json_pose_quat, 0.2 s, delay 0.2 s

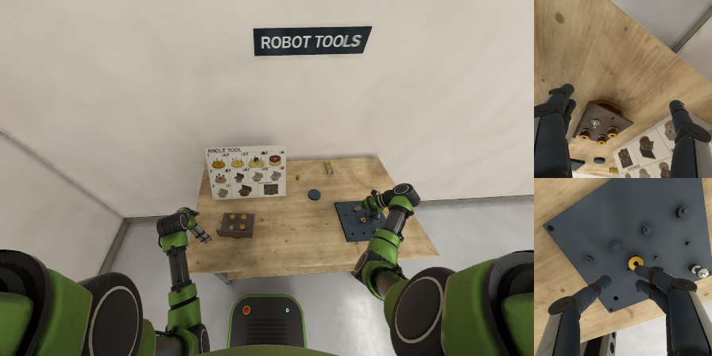R 507 -474 74, 0 0 -100, -30 -95 0, 32, tips 0 -25 145, 12 24 147, -12 24 147. L 447 305 98, 13 -22 -97, 86 50 0, 126, tips 0 75 145, 12 -74 147, -12 -74 147. Base. Head 0 52. Camera 109 -1 887, 62 0 -79, 0 -100 0
{"right": {"position": [0.507, -0.474, 0.074], "rotation": [0.001, -0.988, 0.154, 0.000], "gripper": 0.032, "thumb": [0.000, -0.025, 0.145], "index": [0.012, 0.024, 0.147], "middle": [-0.012, 0.024, 0.147]}, "left": {"position": [0.447, 0.305, 0.098], "rotation": [0.114, 0.494, 0.860, -0.064], "gripper": 0.126, "thumb": [0.000, 0.075, 0.145], "index": [0.012, -0.074, 0.147], "middle": [-0.012, -0.074, 0.147]}, "base": [0.000, 0.000, 0.000], "head": [0.001, 0.901]}

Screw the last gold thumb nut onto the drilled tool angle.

{"right": {"position": [0.508, -0.497, 0.055], "rotation": [0.001, -0.989, 0.149, 0.000], "thumb": [0.000, -0.025, 0.146]}, "left": {"rotation": [0.114, 0.494, 0.860, -0.065]}, "head": [-0.001, 0.901]}
